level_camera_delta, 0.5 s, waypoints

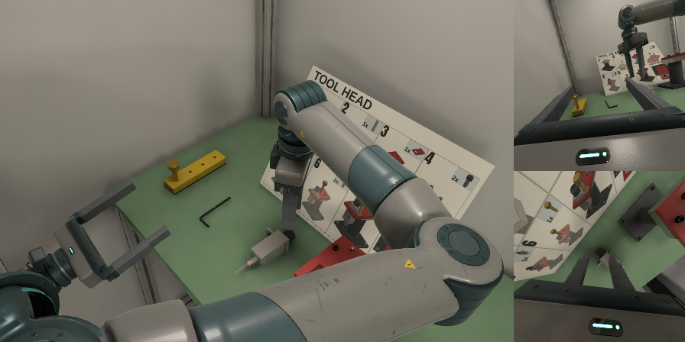R 70 699 619, 0 100 -1, -28 -1 -96, 46. L -220 689 619, 78 -23 58, 61 9 -79, 128. Base. Camera 788, 0 69 73, 100 0 0

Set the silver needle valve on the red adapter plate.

R498532501500391500500 L501500500 B500500500
